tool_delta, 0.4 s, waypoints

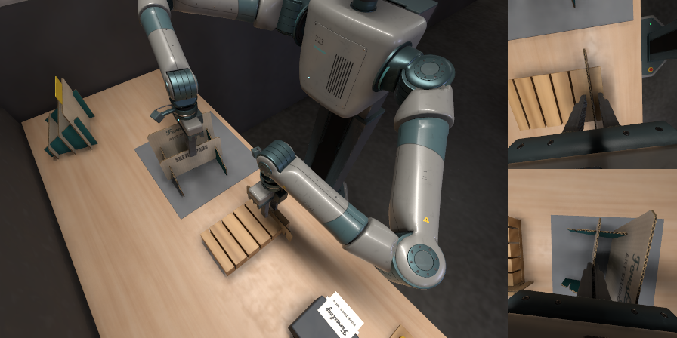R -205 665 534, -8 100 -5, -53 0 85, 3. L 55 710 340, 0 100 0, 78 0 62, 28. Base. Camera 773, 1 82 57, 100 -1 0

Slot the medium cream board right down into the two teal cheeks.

R497500522500500500497 L500500500 B500500500
